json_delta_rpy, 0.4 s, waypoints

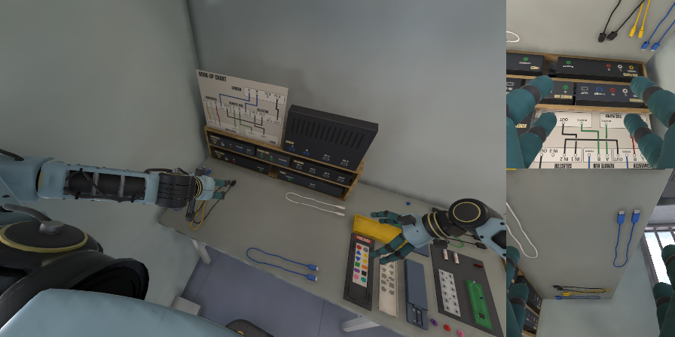R 515 -193 1032, -4 50 -87, -100 -8 0, 112, tips 19 -66 131, 19 66 131, -19 66 131, -19 -66 131. L 420 321 1101, 63 11 -77, -17 99 0, 63, tips 19 41 133, 19 -39 133, -19 -39 133, -19 39 133. Base. Head 26 49. Camera 124 34 1629, 59 29 -75, 43 -90 0

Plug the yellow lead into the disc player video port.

{"right": {"position": {"x": -0.1, "y": 0.0, "z": 0.0}, "rotation": {"roll": 0.1, "pitch": 0.0, "yaw": 0.0}, "index": {"index_x": 0.0, "index_y": -0.1, "index_z": 0.0}, "ring": {"ring_x": 0.0, "ring_y": 0.1, "ring_z": 0.0}}, "left": {"grip": 1.00, "thumb": {"thumb_x": 0.0, "thumb_y": 25.2, "thumb_z": -2.2}, "index": {"index_x": 0.0, "index_y": -27.0, "index_z": -2.1}, "middle": {"middle_x": 0.0, "middle_y": -26.4, "middle_z": -2.1}, "ring": {"ring_x": 0.0, "ring_y": 26.9, "ring_z": -2.1}}, "base": {"forward": 0.2, "left": 0.1, "turn_left": 0.0}, "head": {"pan": -0.1, "tilt": 0.0}}
